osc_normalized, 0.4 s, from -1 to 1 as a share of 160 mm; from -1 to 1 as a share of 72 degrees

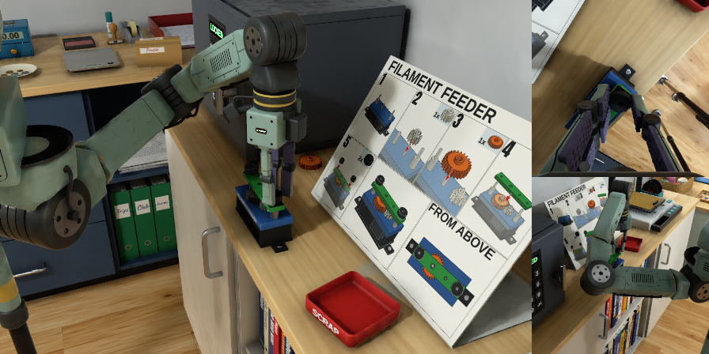R 583 -40 965, 0 -2 -100, -72 -69 1, 26. Base. Camera 343 -724 1405, 27 82 -50, 95 -31 0

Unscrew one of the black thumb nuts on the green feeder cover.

[0.000, 0.000, 0.000, 0.000, 0.000, 0.000, 1.00, 0.000, 0.000, 0.000]
